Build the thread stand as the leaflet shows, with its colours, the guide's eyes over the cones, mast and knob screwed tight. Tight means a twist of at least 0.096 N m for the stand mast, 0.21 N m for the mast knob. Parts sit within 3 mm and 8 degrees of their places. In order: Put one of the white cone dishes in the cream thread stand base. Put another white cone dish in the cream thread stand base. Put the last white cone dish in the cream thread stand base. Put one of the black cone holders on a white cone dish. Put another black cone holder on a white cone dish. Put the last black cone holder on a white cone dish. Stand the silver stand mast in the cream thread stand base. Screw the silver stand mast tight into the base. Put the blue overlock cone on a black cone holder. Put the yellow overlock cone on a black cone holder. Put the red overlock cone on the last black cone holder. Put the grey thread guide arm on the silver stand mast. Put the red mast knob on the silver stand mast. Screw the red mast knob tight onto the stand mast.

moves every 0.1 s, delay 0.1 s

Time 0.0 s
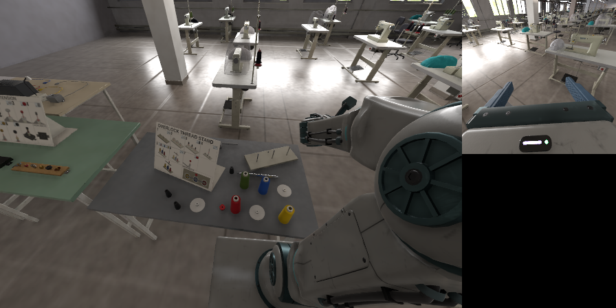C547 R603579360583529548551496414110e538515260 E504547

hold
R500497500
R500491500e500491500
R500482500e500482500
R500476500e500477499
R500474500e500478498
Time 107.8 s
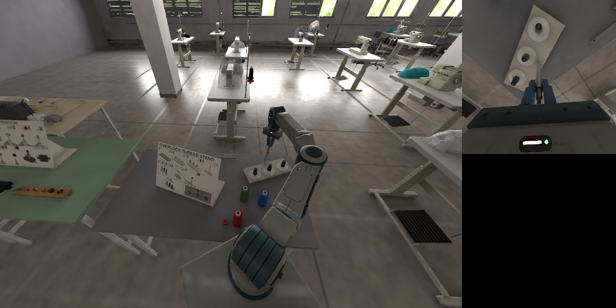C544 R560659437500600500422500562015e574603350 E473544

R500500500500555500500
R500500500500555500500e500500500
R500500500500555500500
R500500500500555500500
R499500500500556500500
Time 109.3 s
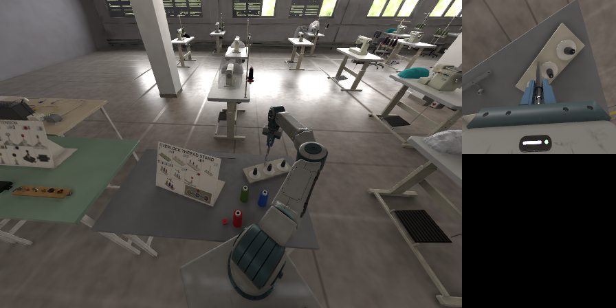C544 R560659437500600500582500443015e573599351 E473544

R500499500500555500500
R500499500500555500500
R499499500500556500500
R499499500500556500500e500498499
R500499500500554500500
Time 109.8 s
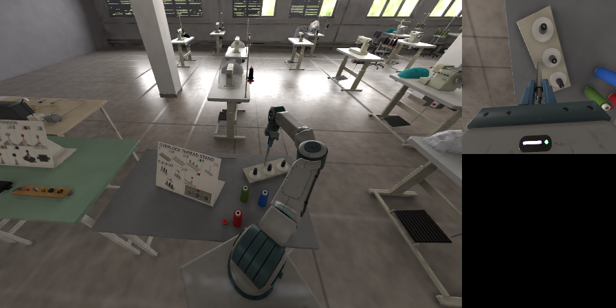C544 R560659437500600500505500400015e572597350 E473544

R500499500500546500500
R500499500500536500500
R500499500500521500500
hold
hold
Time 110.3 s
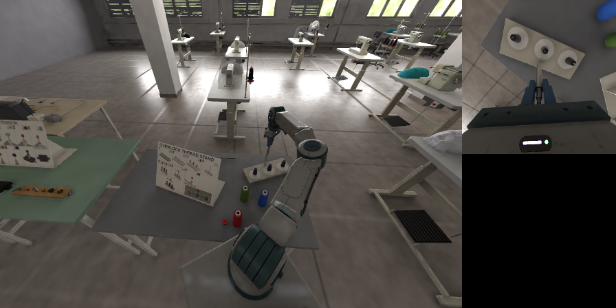C544 R560660437500600500429500430015e572595350 E473544

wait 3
R499498500
hold
hold
R499498500500500500515
hold
hold
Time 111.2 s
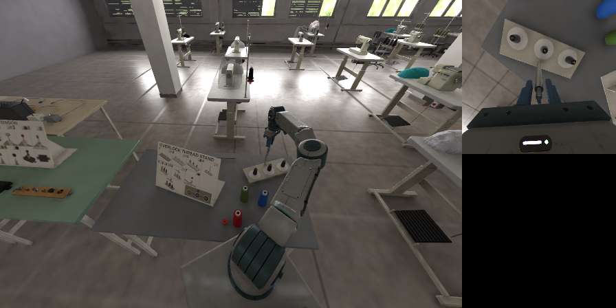C544 R560659437500600500428500430030e572595350 E473544

hold
R500501499500498500500
R500500499500486500500
R500500500500473500500
R500500500500459500500
R500500500500449500500e501506501
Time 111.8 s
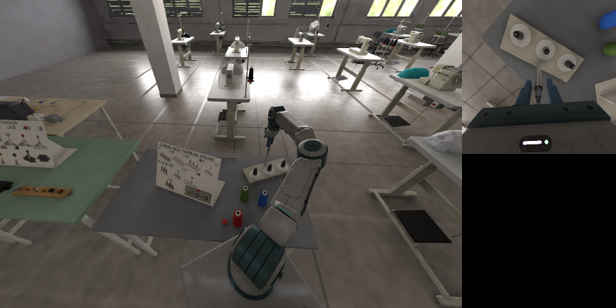C544 R560659437500600500443500418030e572595350 E473544

R501500500500445499500
R500500500500445500500
R499500500500445500500
R500500500500445500500
R500500500500444500500e502506498
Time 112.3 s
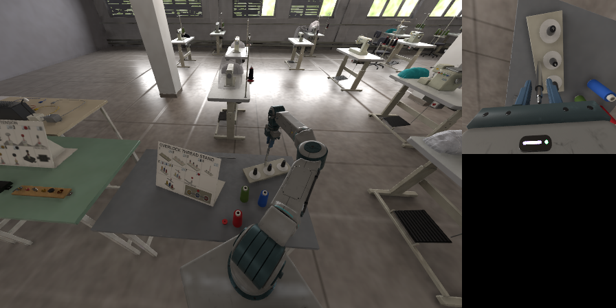C544 R560659437500600500537500407030e572597351 E473544

R500500500500444500500
R500500500500445500500
R500500500500445500500
R500500500500445500500
R500500500500444500500
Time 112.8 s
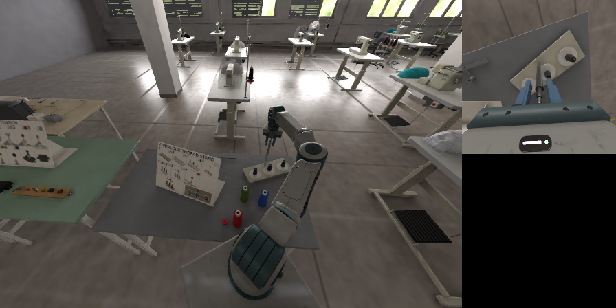C544 R560659437500600500598500482030e573599351 E473544

R500500500500444500500e501504500
R500500499500445500500
R500500499500445500500
R500499500500445500500
R499499500500444500500e500505502
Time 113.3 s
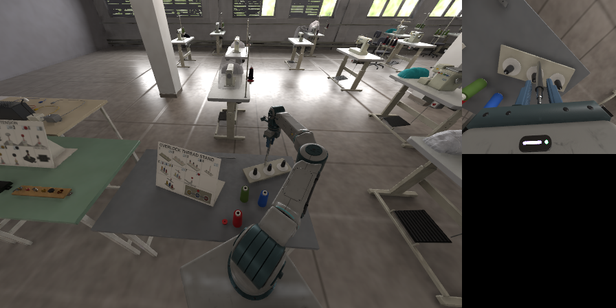C544 R560659437500600500567500575030e573600350 E473544

R500500500500444500500
R500501500500445500500
R500500500500445500500
R499500500499444500500
R500500500499446500500
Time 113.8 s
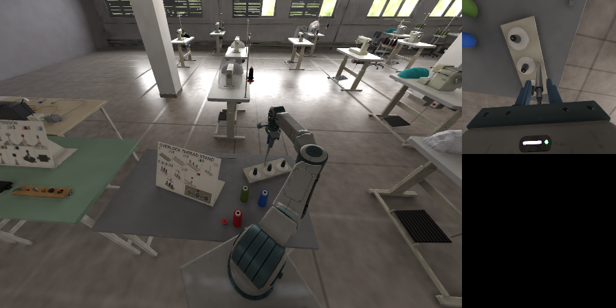C544 R560659437500600500471500596030e574602350 E473544

R500500500500454500500e500503501
R500500500500464500500
R500499500500479500500
R500499500
hold
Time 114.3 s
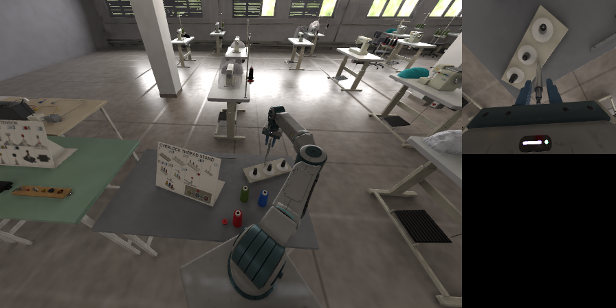C544 R560659437500600500414500552030e573602351 E473544

R500500499500501500470
R500500500
R500500500500500500500
hold
R500500500500502500500
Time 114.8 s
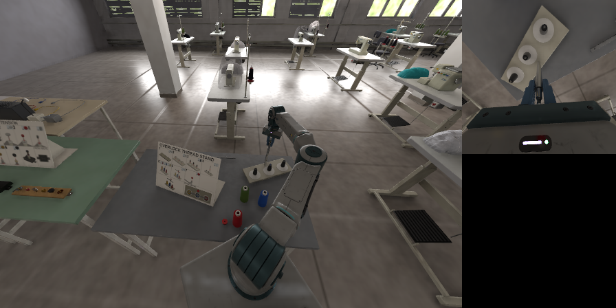C544 R560659437500600500414500551015e573602351 E473544

R500500500500514500500
R500500500500527500500
R500500500500541500500e500500500
R500500500500550500500
R500500500500555500500
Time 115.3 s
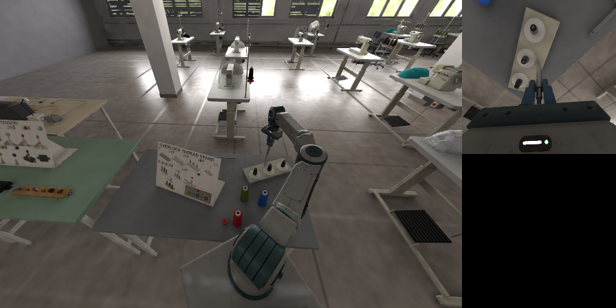C544 R560659437500600500438500579015e573602351 E473544

R500500500500556500500e500499500
R500500500500555500500
R500500500500555500500
R500500500500556500500
R500500500500556500500e500499500
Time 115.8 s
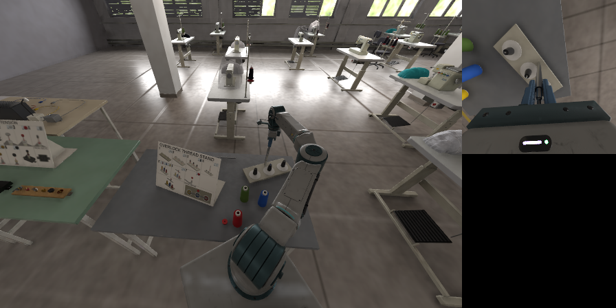C544 R560659437500600500534500594015e573601350 E473544

R500500499500555500500
R500500499500555500500
R499500499500555500500e500500501
R499499499500556500500
R499499499500556500500
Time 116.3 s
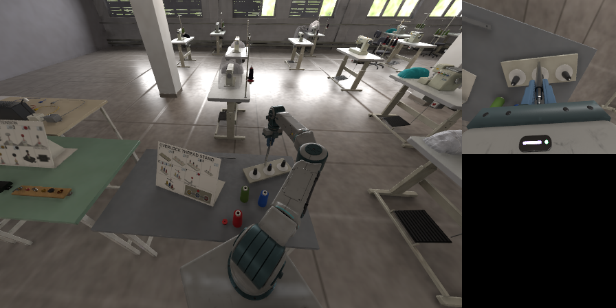C544 R560659437500600500595500531015e573600350 E473544

R499499499500555500500
R499499499500555500500
R499499499500556500500e500499500
R499499499500556500500
R499499499500555500500
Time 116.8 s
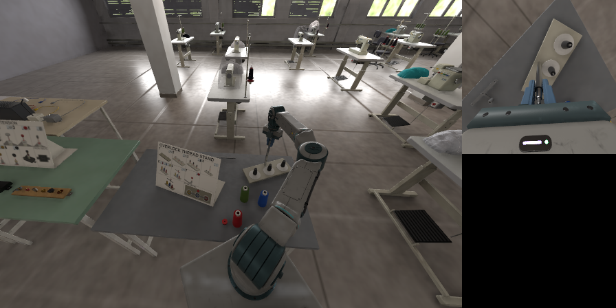C544 R560659437500600500569500427015e573599350 E473544

R499499499500555500500
R499499500500555500500
R498499500500555500500
R498499500500554500500e499498500
R499499500500547500500
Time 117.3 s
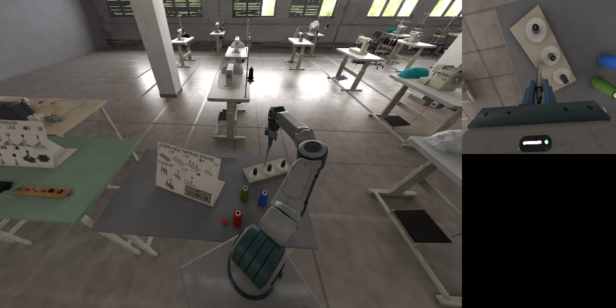C544 R560659437500600500474500403015e572596350 E473544

R499499500500536500500
R498499500500520500500
R499499500500507500500
hold
hold
